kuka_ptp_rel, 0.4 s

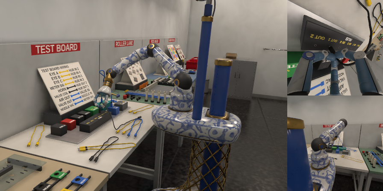R joints 37 56 50 95 -8 42 -84, 568 114 99, 3 57 -82, 5 82 57, 1, tips 0 -8 130, 9 2 135, -8 2 135. Torso joints 586. Base. Camera -202 1513 597, 31 -92 -25, -94 -33 5

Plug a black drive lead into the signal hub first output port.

PTP_REL {A1 -3.35, A2 -0.49, A3 -3.14, A4 -0.27, A5 -2.06, A6 -1.33, A7 2.26}
GRIP(6.2)
